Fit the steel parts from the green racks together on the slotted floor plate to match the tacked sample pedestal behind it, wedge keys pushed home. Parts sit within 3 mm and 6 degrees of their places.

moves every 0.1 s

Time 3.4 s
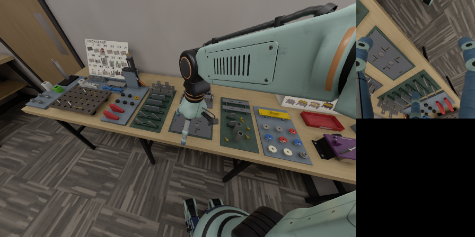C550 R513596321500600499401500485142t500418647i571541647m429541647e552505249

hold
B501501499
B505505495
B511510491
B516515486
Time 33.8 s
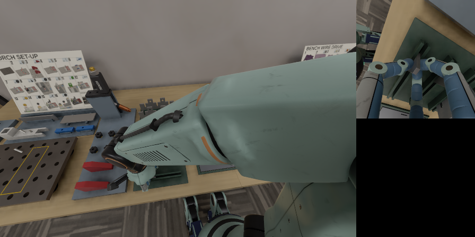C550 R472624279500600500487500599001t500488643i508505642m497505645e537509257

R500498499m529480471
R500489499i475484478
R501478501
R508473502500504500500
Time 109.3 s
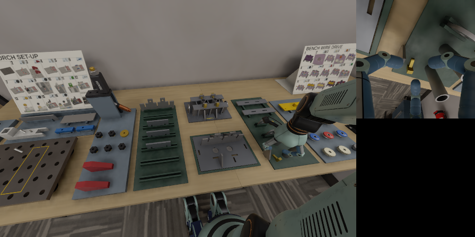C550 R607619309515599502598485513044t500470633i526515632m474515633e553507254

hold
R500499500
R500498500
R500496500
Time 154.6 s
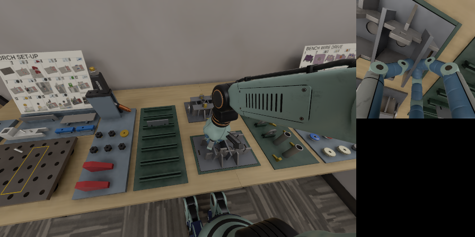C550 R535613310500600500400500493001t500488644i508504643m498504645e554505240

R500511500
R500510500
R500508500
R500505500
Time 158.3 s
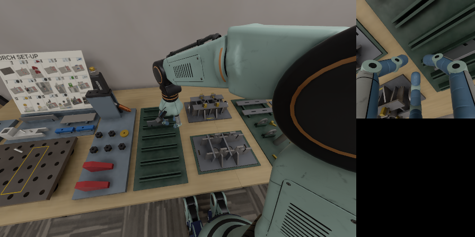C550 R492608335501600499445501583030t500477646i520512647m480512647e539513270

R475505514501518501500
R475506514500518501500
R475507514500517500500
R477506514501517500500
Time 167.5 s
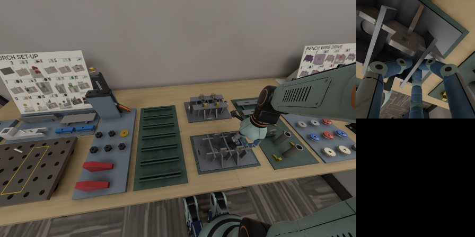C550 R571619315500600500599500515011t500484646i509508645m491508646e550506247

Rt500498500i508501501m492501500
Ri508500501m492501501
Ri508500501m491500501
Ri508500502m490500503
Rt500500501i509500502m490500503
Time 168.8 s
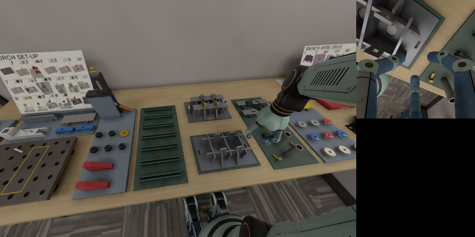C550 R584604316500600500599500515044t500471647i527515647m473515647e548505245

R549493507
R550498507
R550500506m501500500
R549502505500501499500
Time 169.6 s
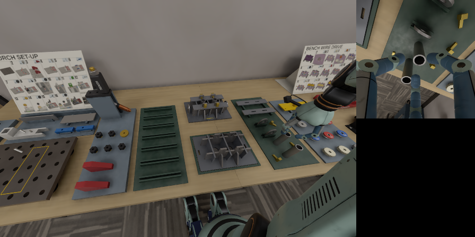C550 R621605321499600500599501514042t500471647i526515647m475515646e563510264

R507501501
hold
R500500500
hold
R500504500
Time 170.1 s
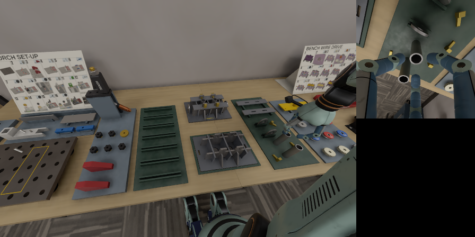C550 R622605321500600500599500514042t500471647i526515647m475515646e564511265

R500511500
R500516500500501500500t500503499i498499499m502499499
R500517500t500507498i492496498m507496498
R500513500t500502499i498499499m502499499
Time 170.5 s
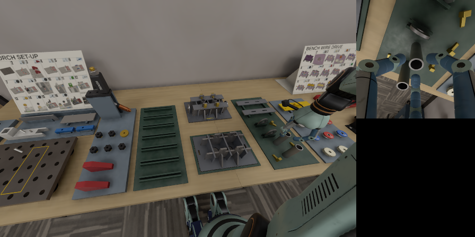C550 R622611321500600500599500513037t500474646i524514646m477513646e566511266

Rt500506498i493496498m507496498
R500501500t500500501i500499500m500500501
Rt500505499i494496498m505497498
Rt500501502i499499502m501500502
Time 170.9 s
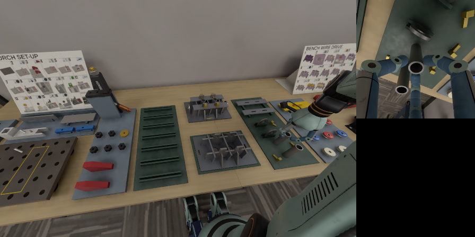C550 R622612321500600500599500513029t500477646i519511645m480511645e566512267

Rt500503501m501499502
Rt500502501i499500502m500500502
Rt500505500i497498500m503498500
Rt500505500i495498500m505497500
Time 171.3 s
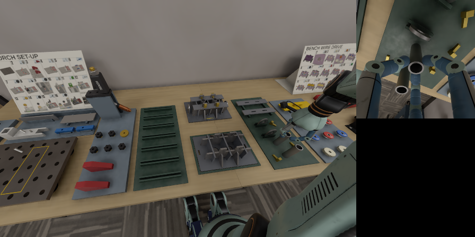C550 R622612321500600500599500513025t500481647i518510647m482510647e566512267

Rt500500499i499500500
Rt500503498i496498498m503498498
Rt500508496i490494494m509495494
Rt500511496i487492493m511494494
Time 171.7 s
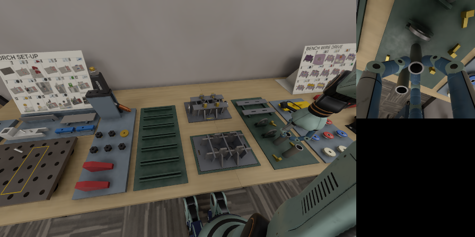C550 R622612321500600500599500513021t500482646i517510646m484509646e566512267

Ri488493494
Rt500509497
R499498500
R498489500
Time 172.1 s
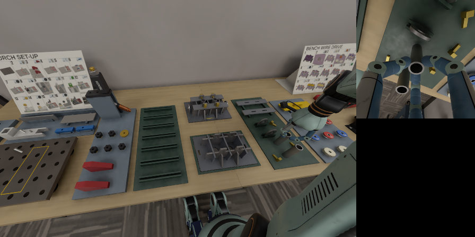C550 R622612321500600500599500513021t500483647i517510646m484509646e566512266

R494479499
R482471497
R469468496t500509496i488492494m512494494
R460470495499500501500t500510495i486492493m513493493
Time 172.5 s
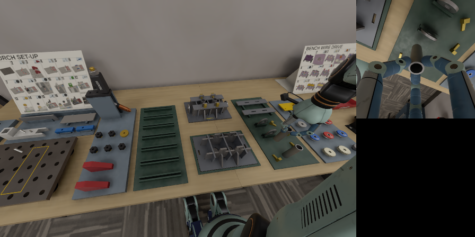C550 R612599320500600500599500513021t500483647i517510646m484510646e559509260

R455475495499500502500t500512494i484491492m515492492
R453480495500500503500i484490491m515491491
R452483494
R451486494500500502500
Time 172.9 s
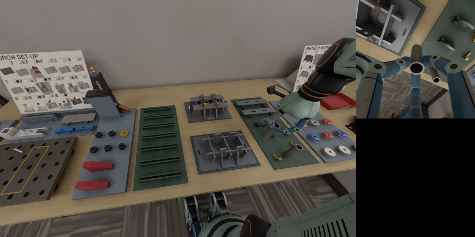C550 R591591317498600500599502513020t500483646i517509646m484509646e549506248

R449489494499500503500
R449492494
R449495494500500503500
R449501493500500503500
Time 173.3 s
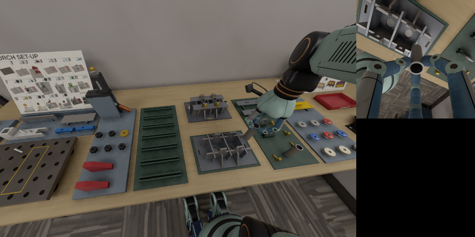C550 R569588314495600499599505513020t500483646i517509646m484509646e546505236

R450507494500500503500
R452516495
R457526495500500503500
R470535497
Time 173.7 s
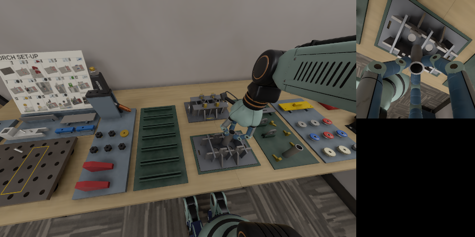C550 R550597312493600499599507513020t500483646i517509646m484509646e550504230

R483540499
R492534499
R497525499
R499513500i483491491m515492492
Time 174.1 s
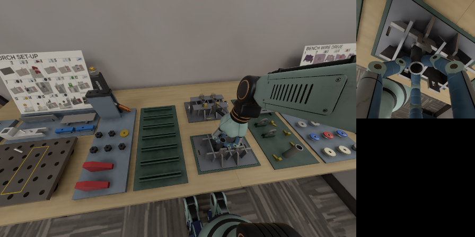C550 R547610311492600499599508513020t500483646i517509646m484509646e551504236

hold
R500500500
hold
R501500500500500502500
R503502501499500508500
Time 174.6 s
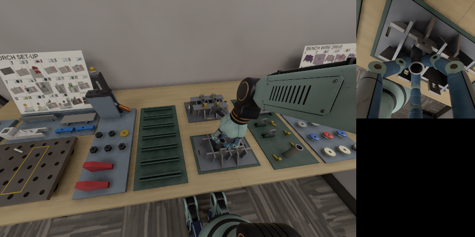C550 R547610311491600499599509513020t500483646i517510646m484509646e551504237

R506504501498500513500
R506504502498500511500
R505503502499500507500
R504501500
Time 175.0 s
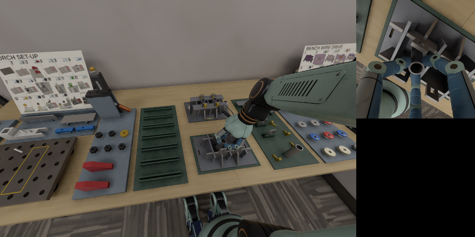C550 R548612312476597496596524513020t500483646i517510646m484509646e550505242

R504500500
R503500500
R503501500
R499501500500500497500
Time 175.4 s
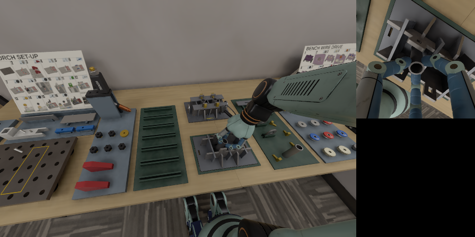C550 R550612312475597496596525513020t500483646i517510646m484509646e550505242

R495501499501500493500
R490501498501500489500
R488501499502500487500
R492500500502500492500
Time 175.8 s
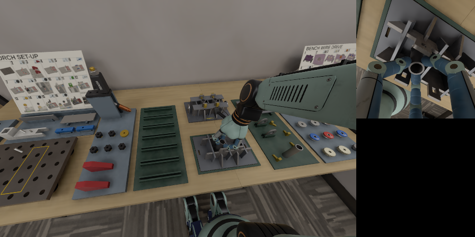C550 R547613311490599498599510513020t500483646i517510646m484509646e551505239

R497500500
R500500500500500500500
hold
Rt500509496i487493494m511494495
Rt500503498i495498498m504498498
Rt500499500i501500500m499500500
Rt500497500i503501500m497501500
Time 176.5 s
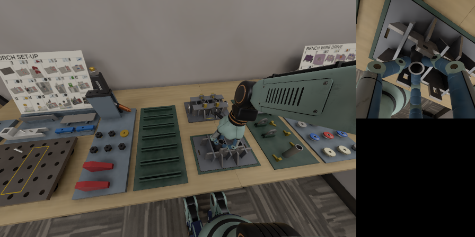C550 R546613311492600499599508513022t500482646i518510647m483510646e551505238

Rt500497500i503501500m498501500
hold
Ri501501500m499501500
hold
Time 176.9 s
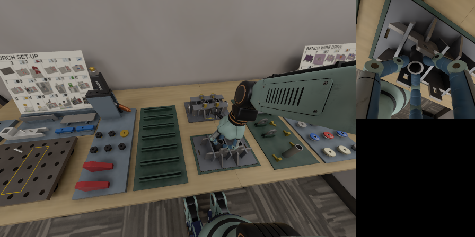C550 R546613311492600499599508513027t500479646i520511646m482511646e551505238

hold
hold
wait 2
R500498500t500493500i505503500m495503500
R500489500t500492500i506503500m494503500
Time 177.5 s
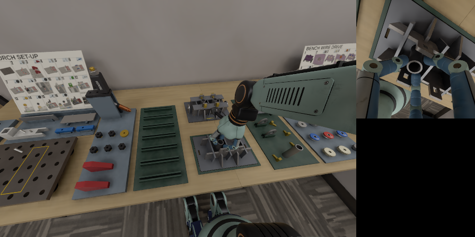C550 R546612311492600499599508513033t500476646i522513646m479513646e551505238

R501478500m494503500
R510472502
R522474504500500499500i501500500
R535480506
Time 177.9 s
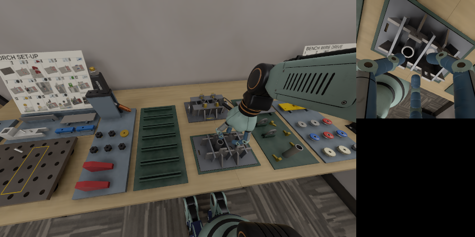C550 R553601313492600499599508513042t500471646i526515646m475515646e550504234

R547487507499500498500i499500500
R553494505
R554498503500500497500
R554501501
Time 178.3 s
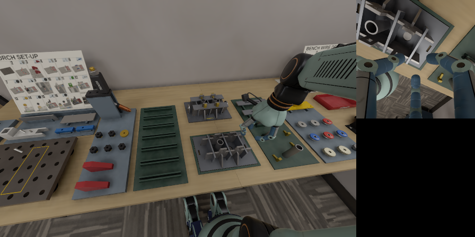C550 R575598315494600499599506513042t500471646i525515646m475515646e547505239

R554503499500500497500
R554506496500500497500
R555507493500500497500
R553507490500500497500
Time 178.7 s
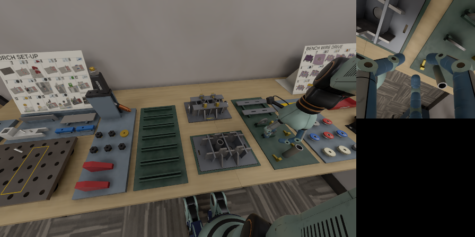C550 R599600313496600500599504513042t500471646i525515646m475515646e550506249

R553508488
R549509487500500497500
R547509486
R535507488
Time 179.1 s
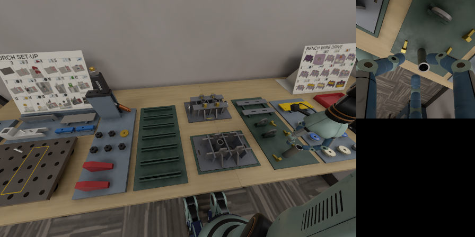C550 R619603307498600500599502513042t500471646i525515646m475515646e557507256

R525506491499499498500
R513504495
R504501498
hold
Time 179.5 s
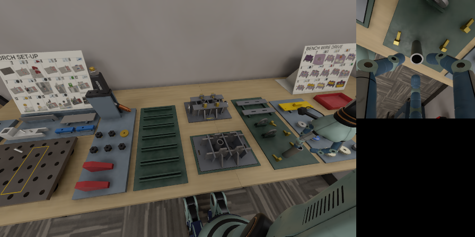C550 R624604306500600500599500514042t500471646i525515646m475515646e560508258

hold
R500508501
R501516501t500504500i497498500m503498500
R501518501
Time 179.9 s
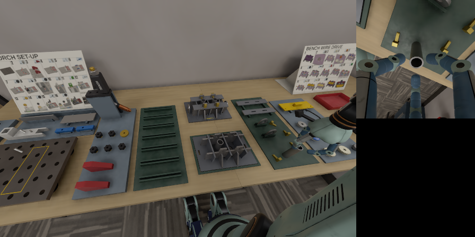C550 R625609306500600499599500514039t500473646i524514646m476514646e561509259

R501516500
R500510500t500503499i496497499m503498499
Rt500500501i499499500m501499500
Rt500504499i495497498m504497499
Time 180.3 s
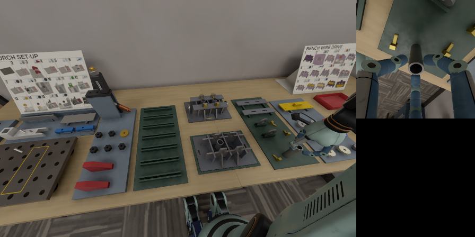C550 R625612306500600499599500514033t500476646i521512646m478512646e563509261

Rt500503501i497499501m502499501
Rt500505500i497498501m503499501
Rt500504500i498499501m502499501
Rt500505500i496498500m504498500
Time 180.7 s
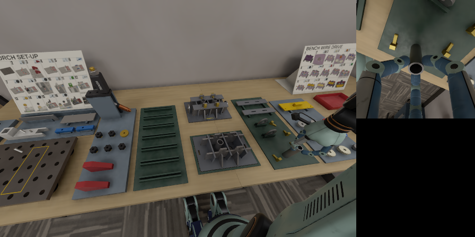C550 R625612306500600499599500514025t500481646i518510647m481511647e563509261

Rt500505500i495497500m504497500
Rt500499500i499500500m502499500
Rt500504497i493496496m506496497
Rt500510495i487492492m512493493
Rt500514494i483490490m516491491
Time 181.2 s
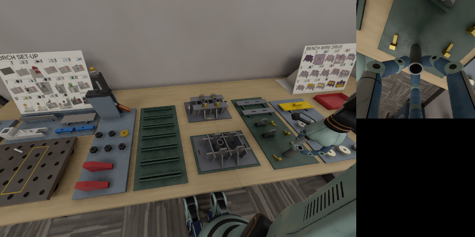C550 R625612306500600499599500514021t500482646i516509646m483509646e563509261

Rt500511495i486492493m514493493
R500498500t500508497i489494495m511495495
R498488501
R494478503
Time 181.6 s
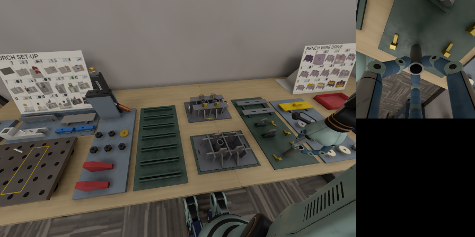C550 R624610306500600500599500514021t500483646i516509647m483510646e562509260

R482472508t500508496
R471470514500501501500t500509495i488493493m511494494
R461473517500500502500t500510495i486492492m513493493
R456480516500500503500t500511494i484491491m515492492
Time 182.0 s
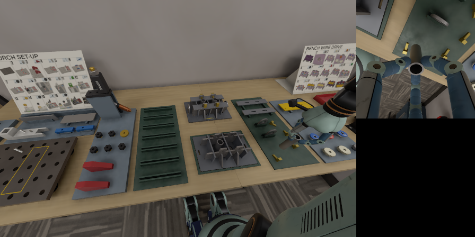C550 R613598311499600500599501514021t500483646i516509646m483510646e554507254

R453484514t500512494
R451487512500500503500
R448491508500500503500
R448495504500500503500
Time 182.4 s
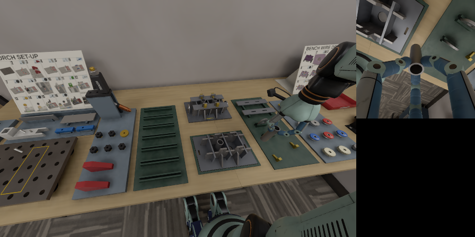C550 R591593316497600499599504513020t500483646i516509646m483510646e548506246

R448498500500500503500
R448503497500500503500
R454511495500500503500
R462519494500500503500
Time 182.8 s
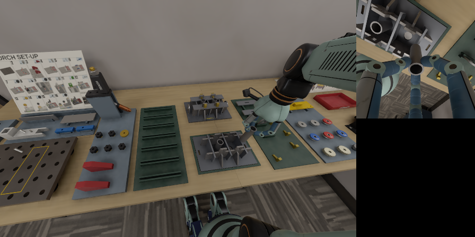C550 R570594315494600499599506514020t500483646i516509646m483510646e547505238

R478527496
R492532498
R498530499
R500523500
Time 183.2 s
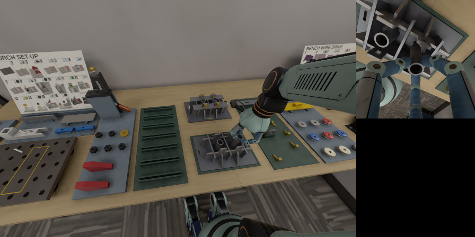C550 R564607314492600499599508513020t500483646i516509646m483510646e548505240

R500512500
hold
hold
R500500500
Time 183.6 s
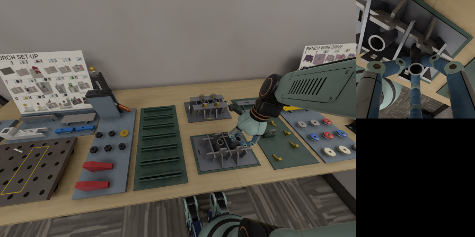C550 R564610314492600499599508513020t500483646i516509646m483510646e549505241

R501501500500500501500t500511495m516492491
R504503500499500506500
R507505501498500510500
R507505502499500509500
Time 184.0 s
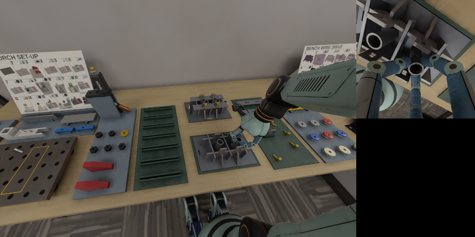C550 R565612314482598497598518513020t500483646i516509646m484510646e549505245

R504503501500500505500
R503501500500500502500
R503500500
R503500500
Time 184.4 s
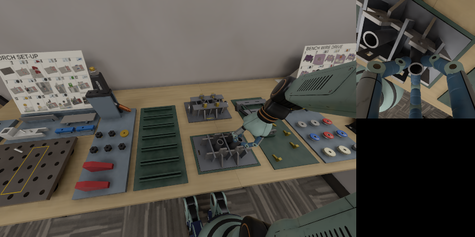C550 R566612314479598497597521513020t500483646i516509646m484509646e550506248

R503500500
R500501500500500498500
R496501500500500495500
R492501499501500492500
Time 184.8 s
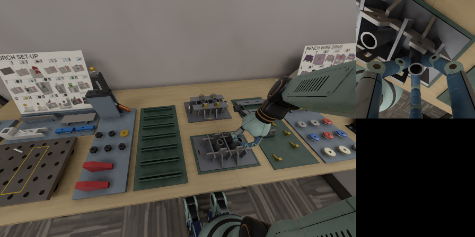C550 R566613314484599498598516513020t500483646i516509646m484509646e550506247

R491501499502500490500
R493500499501500493500
hold
hold
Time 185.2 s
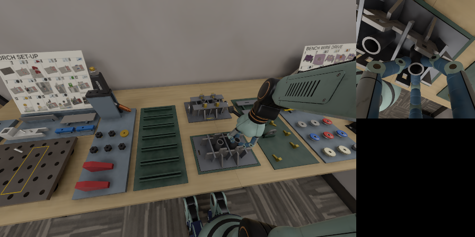C550 R564613314492600499599508513020t500483646i516509646m484509646e549505243

hold
R500501500t500509496i487494493m512494494
Rt500503499i496498498m504498498
Rt500499500i501500500m499501500
Rt500497500i503501500m498501500
Rm498501500
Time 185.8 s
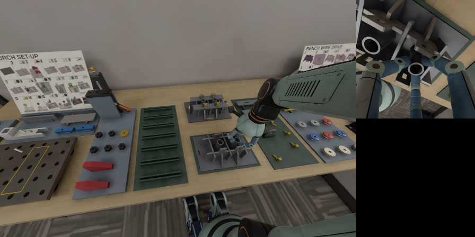C550 R564613314492600499599508513024t500481646i518510646m482510646e549505243

hold
hold
Rm501500500
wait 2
R500498500
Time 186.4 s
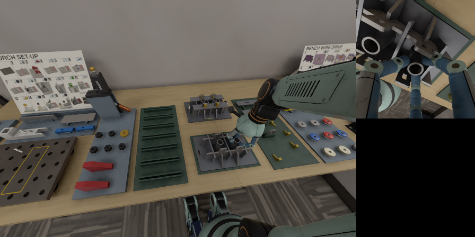C550 R564613314492600499599508513026t500480646i519510646m482511646e549505243

R501488500
R502479500500498500500
R507478501500494500500
R512482504500490499500t500499500i500501500m499500500
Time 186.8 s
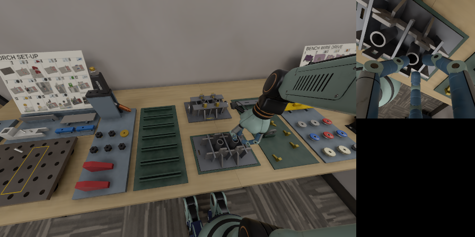C550 R565606314492600499598508518026t500480646i519510646m482511646e548505241

R517487506500486499500t500498500
R520492507499483499500t500498501
R522496508500482499500m499501501
R521500508500482499500i501501500
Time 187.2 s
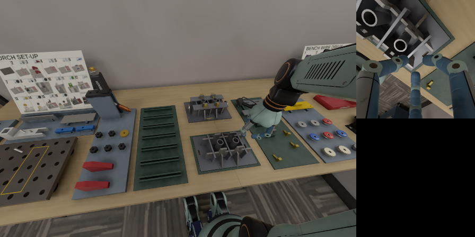C550 R574602317494600497591507540028t500478647i519511646m481511646e549505244

R522501507500481499500
R522502507500481499500
R522503507501481499500
R521503507501482498500t500499500
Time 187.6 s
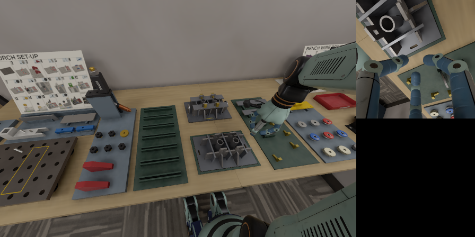C550 R583603321495600497576506565030t500478647i520512646m480512647e551506251

R521504507501482498500
R522505508501481499500
R522506507500482499500
R522506507500482499500
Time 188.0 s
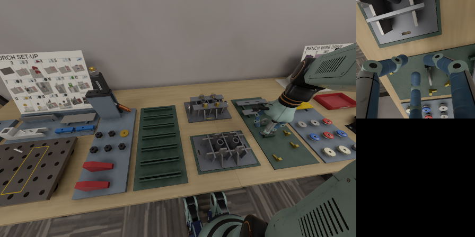C550 R593605324498600497555504584030t500477647i520512646m480512647e554508257

R521506507501482499500
R521506507501482499500
R522507507501481499500
R522507508501482499500
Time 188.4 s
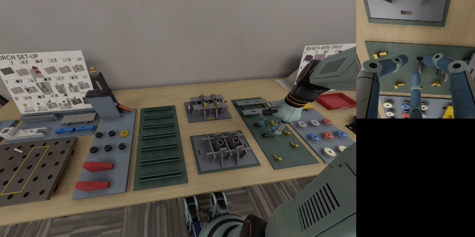C550 R603608327499600498529503596030t500477647i520512646m480512647e559509263

R521507507501482500500
R521507507501482500500
R521508507501482499500
R520508507501483499500
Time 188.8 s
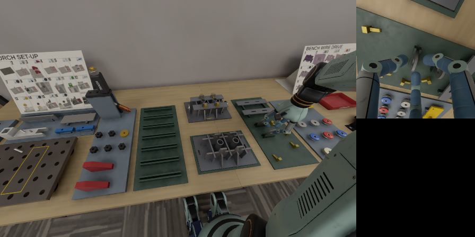C550 R612611330500600499502501600030t500477647i520512646m480512647e564512268

R516506505501487500500
R511504503501491500500
R505502501500495500500
hold
